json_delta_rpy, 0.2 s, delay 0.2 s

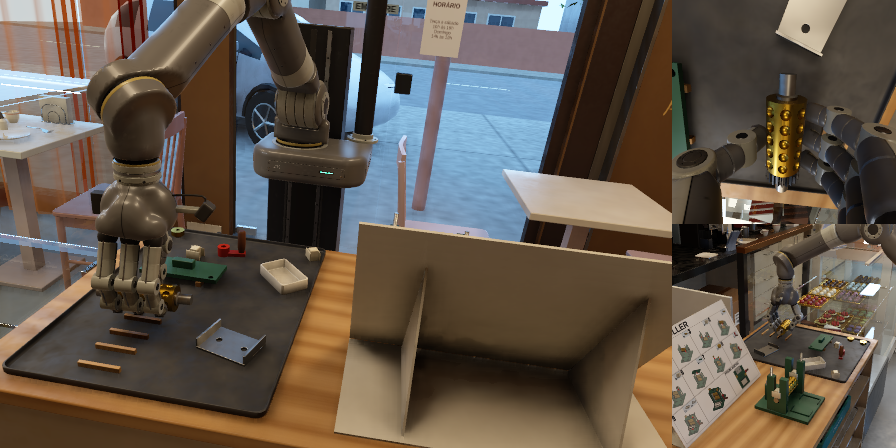R 717 -89 69, 0 -1 -100, 99 10 0, 33, tips 0 -29 175, 30 28 178, 0 28 178, -30 28 178. Base. Camera 1291 245 464, -91 -10 -39, -14 99 9

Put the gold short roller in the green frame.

{"arm": {"position": {"x": -22.7, "y": 44.2, "z": 13.2}, "rotation": {"roll": -0.1, "pitch": 0.1, "yaw": 18.3}, "grip": 0.12}}
